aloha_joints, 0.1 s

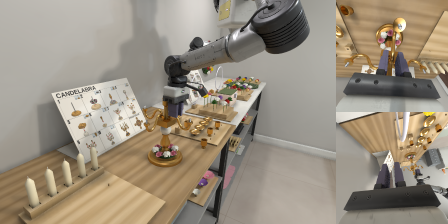R joints -38 23 12 140 52 -79 -49, 222 -255 301, 28 49 -82, -86 50 0, 15. L joints 7 64 -47 116 46 -72 11, 313 362 211, 2 2 -100, 59 81 3, 20. Torso joints 633. Base. Camera 333 1071 473, 1 -94 -34, -100 -2 2
[0.127, 1.111, -0.825, 2.019, 0.798, -1.249, 0.187, 0.21, -0.670, 0.403, 0.205, 2.445, 0.909, -1.373, -0.857, 0.16, 0.633, 0.000, 0.000, 0.000]

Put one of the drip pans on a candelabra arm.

[0.127, 1.128, -0.818, 2.040, 0.811, -1.256, 0.192, 0.64, -0.670, 0.402, 0.204, 2.445, 0.909, -1.373, -0.857, 0.16, 0.633, 0.000, 0.000, 0.000]
